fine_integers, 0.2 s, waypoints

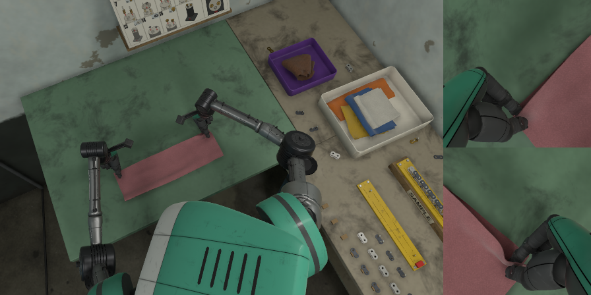R 518 -204 850, -49 -6 -87, 86 12 -50, 0, tips 15 40 125, 17 52 126, 6 44 66, -10 42 59, -22 41 54. L 514 148 849, -50 7 -86, -86 12 50, 0, tips 14 -41 125, 16 -54 126, 6 -45 63, -10 -43 56, -22 -41 51. Base. Camera -14 -11 2042, 35 -17 -92, -44 -90 0
51756,-20369,84985,-18009,-20705,5465,0,1459,3952,12542,1723,5230,12593,615,4437,6637,-974,4217,5934,-2156,4092,5356,51430,14824,84946,17985,-20706,-5616,0,1424,-4144,12498,1606,-5441,12639,601,-4522,6260,-1004,-4316,5625,-2184,-4135,5084,0,0,0

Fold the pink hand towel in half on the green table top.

51991,-20422,84387,-18079,-20818,5273,0,1602,4891,12243,1833,4344,12289,617,4423,6471,-976,4215,5940,-2080,4096,5294,51630,14853,84361,17995,-20718,-5598,43,1646,-5551,12045,1864,-3987,12097,600,-4528,6341,-1060,-4238,5705,-2109,-4139,5160,2,2,1
